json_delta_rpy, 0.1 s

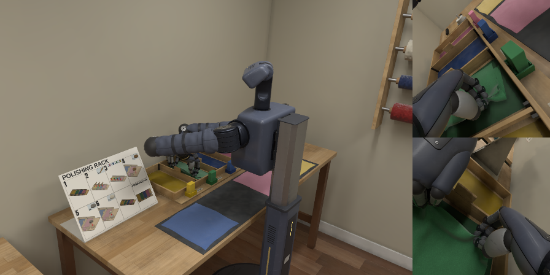R 606 -2 32, 0 1 -100, -2 100 1, 0, tips 18 38 123, 23 52 124, 6 45 124, -11 43 56, -22 42 51. L 454 -8 31, 0 0 -100, -2 100 0, 0, tips 18 -41 122, 23 -55 124, 5 -45 125, -10 -43 56, -22 -42 51. Base. Camera -773 1369 1009, 59 -71 -38, -76 -65 4

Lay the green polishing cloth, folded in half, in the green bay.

{"right": {"position": {"x": 0.0, "y": -0.8, "z": -1.0}}, "left": {"position": {"x": 0.4, "y": 2.1, "z": -1.0}}}
